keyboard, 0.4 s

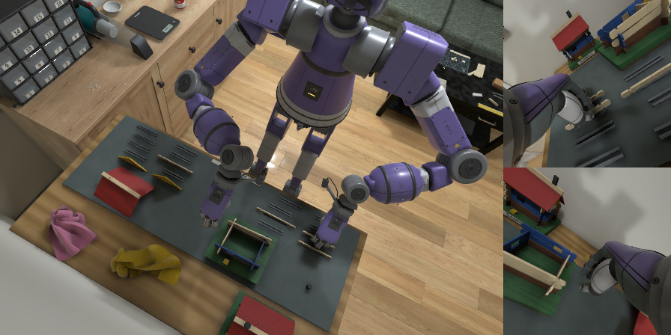R -17 860 271, -6 99 -8, -49 -10 -87, 13, tips 15 33 125, 23 61 126, 7 60 125, -10 40 66. L 318 937 243, -3 100 -6, 45 7 89, 0, tips 15 -39 124, 24 -54 125, 7 -53 125, -10 -41 63. Base. Camera 970, 9 88 46, 99 -11 0

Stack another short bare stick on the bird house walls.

R> a58 f17 w85 q1 l1 L> a28 r27 s8 e13 index 0 1 0 middle 0 1 0 ring 0 0 -5
